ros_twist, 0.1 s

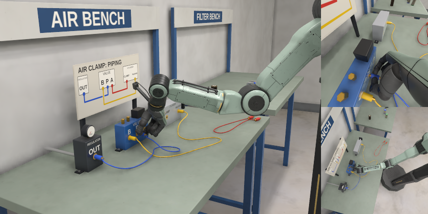R 282 655 37, 5 55 -83, 72 -60 -35, 0, tips 21 42 128, 26 69 131, 8 54 76, -13 52 67. Base. Camera -975 744 500, 96 -13 -26, -14 -99 -2

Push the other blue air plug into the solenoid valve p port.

twist: {linear: {x: 0.013, y: 0.020, z: 0.001}, angular: {x: 0.00, y: 0.00, z: 0.00}}
gripper: {position: 0.000}
thumb: {thumb_x: 0.000, thumb_y: 0.000, thumb_z: 0.000}
index: {index_x: 0.000, index_y: 0.000, index_z: 0.000}
middle: {middle_x: 0.000, middle_y: 0.000, middle_z: 0.000}
ring: {ring_x: 0.000, ring_y: 0.000, ring_z: 0.000}
cmd_vel: {linear: {x: 0.000, y: 0.000}, angular: {z: 0.00}}
